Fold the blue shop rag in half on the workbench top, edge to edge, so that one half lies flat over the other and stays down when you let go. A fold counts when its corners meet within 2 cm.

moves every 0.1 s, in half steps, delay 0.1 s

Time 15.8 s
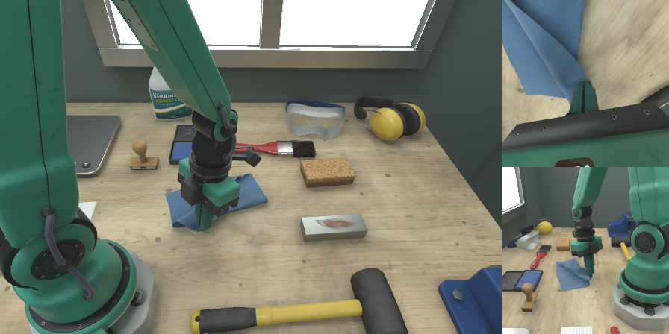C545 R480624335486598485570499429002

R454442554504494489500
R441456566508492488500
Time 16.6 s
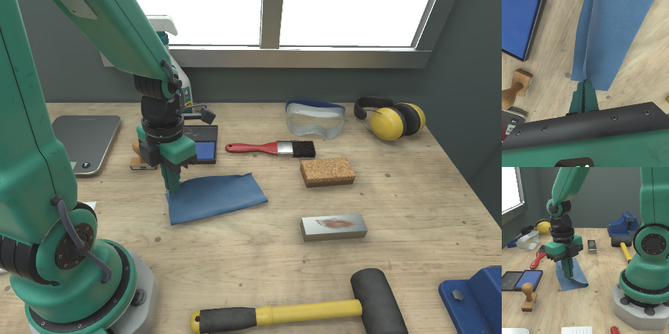C545 R463620353497600492575496434002

R490538506
R494524502
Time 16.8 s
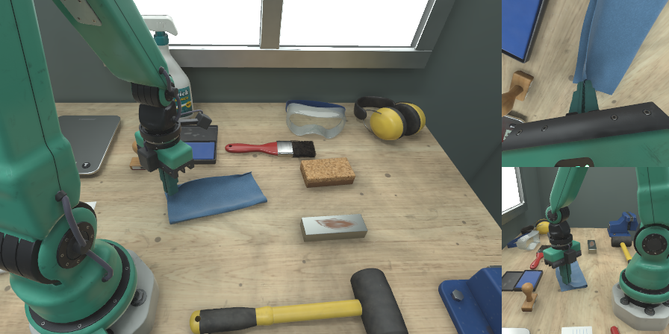C545 R462623354498600493575497434002

hold
hold
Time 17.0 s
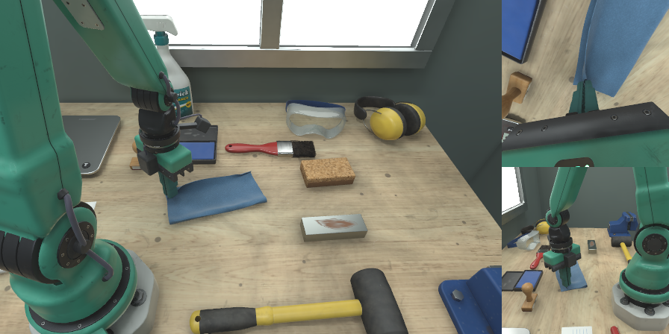C545 R462625354498600493575497434002

hold
hold
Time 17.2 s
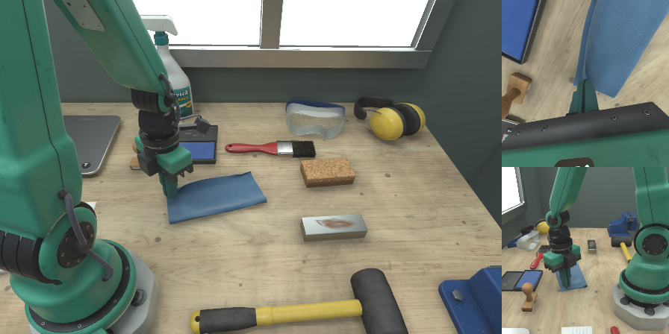C545 R462626354498600493575497434002

R500500500500500500526
hold
hold
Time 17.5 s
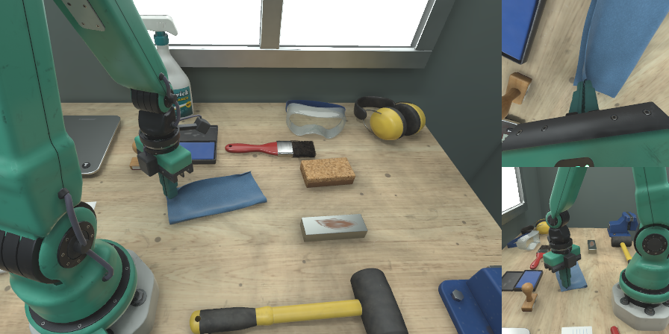C545 R462626354498600493575497434010

hold
R498500501
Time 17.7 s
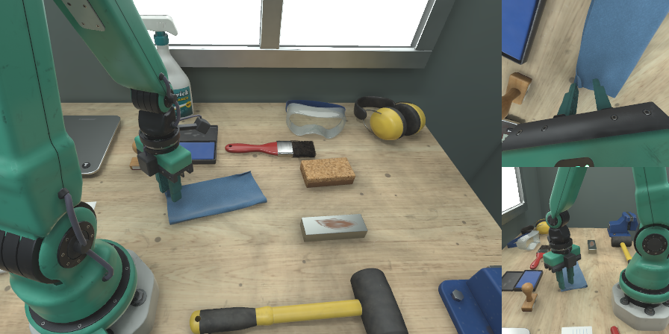C545 R462626354498600493575497434028

R491500508502500499500
R482502516504500499500
R476506521506500498500
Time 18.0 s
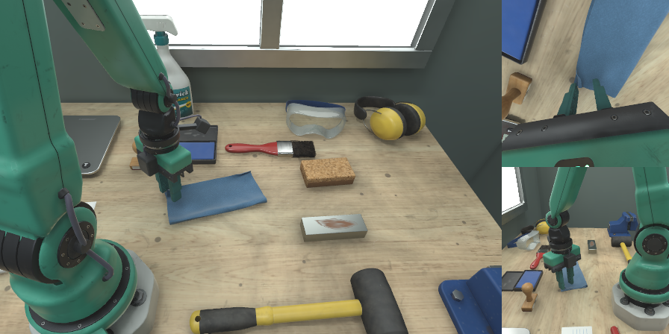C545 R461626354498600493575497434028

R474510522509500498500
R476514521509500498500
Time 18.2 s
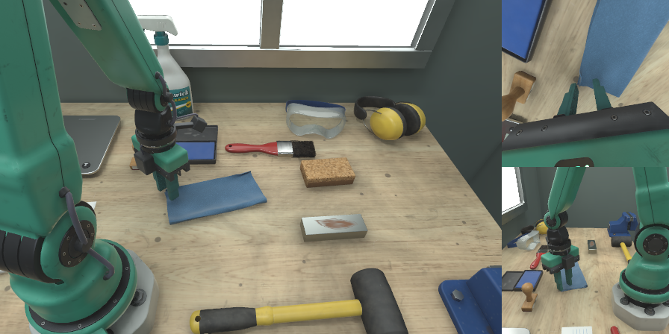C545 R459626356499600495575497434028

R480514517
R486512512504500499500
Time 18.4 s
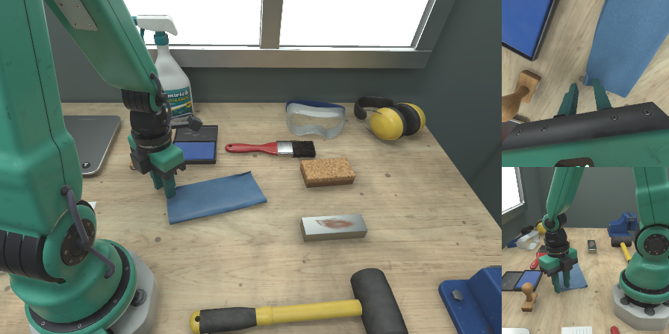C545 R457627358499600497575498434028

R492506509
R495486504
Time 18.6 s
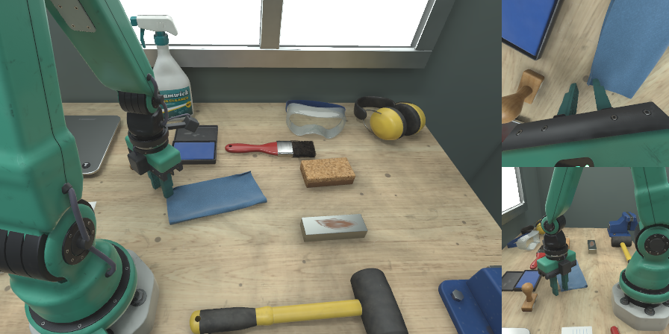C545 R456628359500600498575499434028

R497464503
R500436503
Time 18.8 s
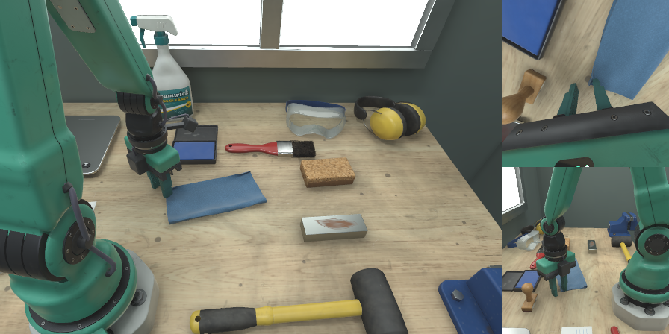C545 R456628359500600499575499434028

R505414506
R510398512
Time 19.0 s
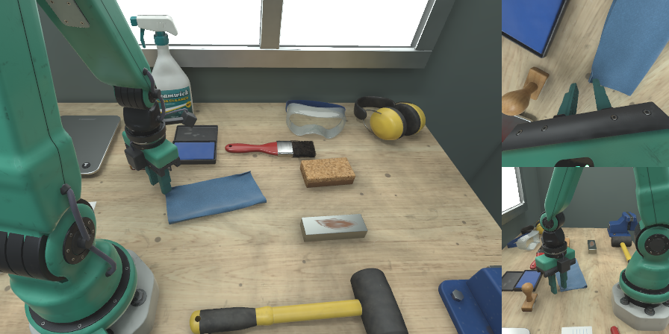C545 R455624360500600499575499434028

R517388517
R525386526500500500500
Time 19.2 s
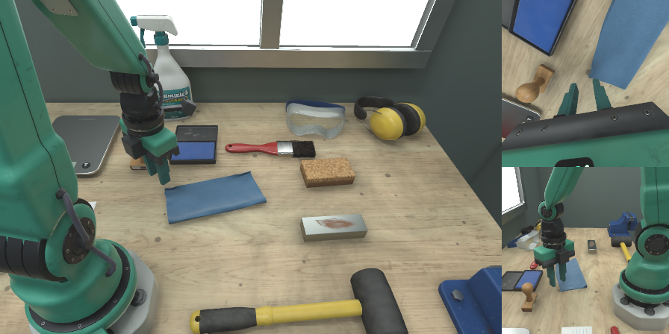C545 R456617360500600499575500434028

R531388534
R538398541
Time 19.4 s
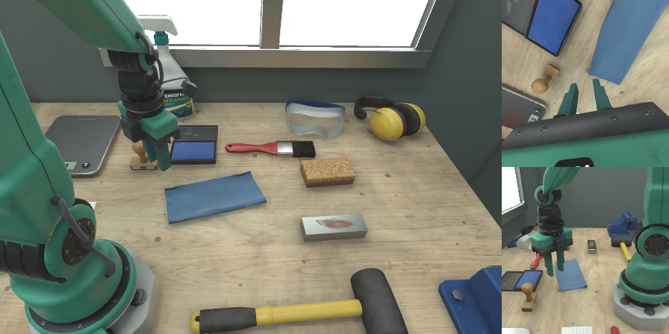C545 R458608362500600499575500434028

R543410548500500500500
R542428546
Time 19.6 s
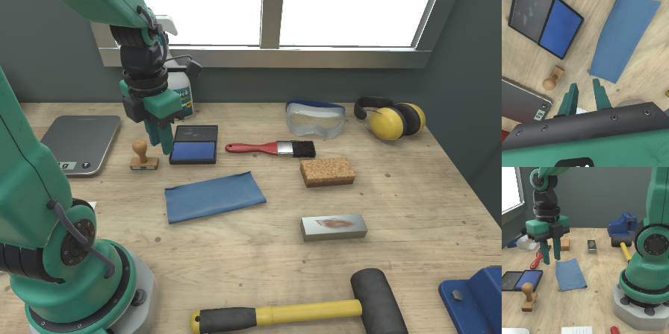C545 R460599365500600499575500434028

R538446541
R526466528
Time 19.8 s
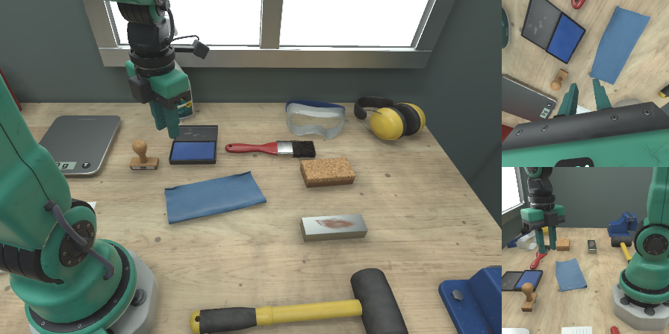C545 R464593369500600500575500434028

hold
hold
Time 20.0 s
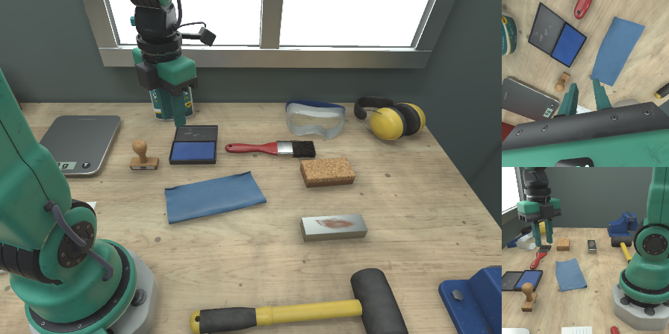C545 R466590371500600499575500434028

hold
R501500502502500499500
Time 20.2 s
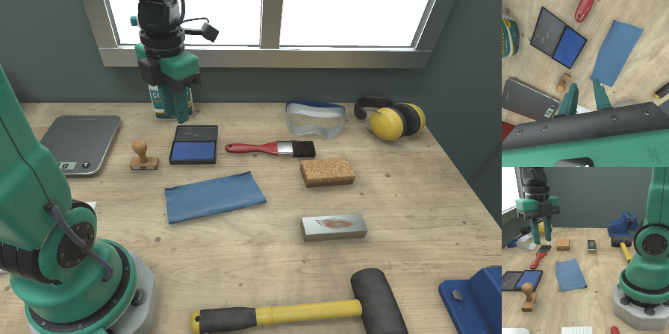C545 R467589372500600499575500434028

hold
hold
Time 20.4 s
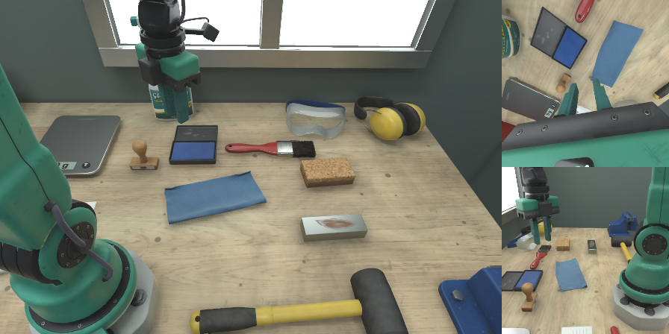C545 R467589372500600500575500434028

hold
R500500500500500500500
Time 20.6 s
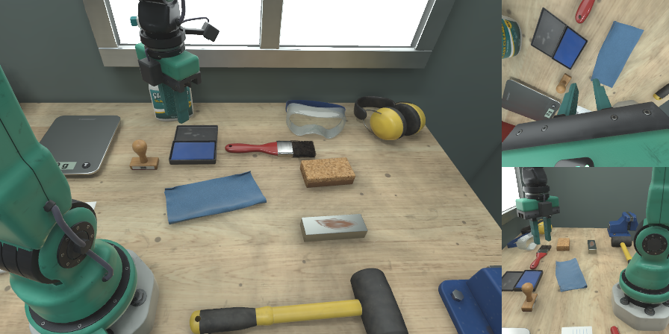C545 R467589372500600500575500434028

hold
hold
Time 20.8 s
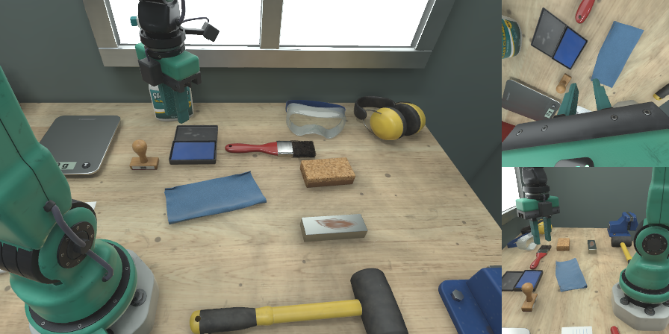C545 R467589372500600500575500434028

hold
hold
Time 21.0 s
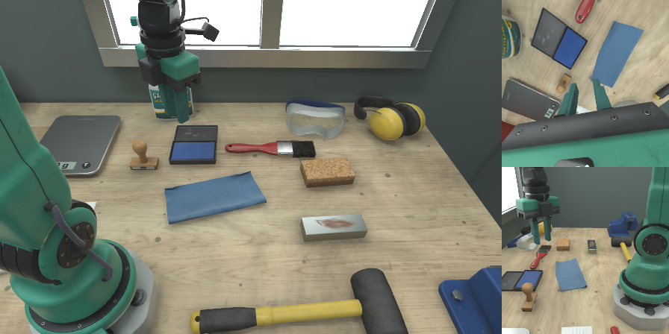C545 R467589372500600500575500434028

hold
hold
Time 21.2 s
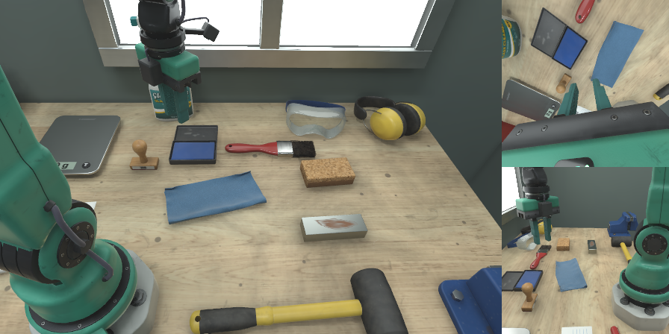C545 R467589372500600500575500434028

done
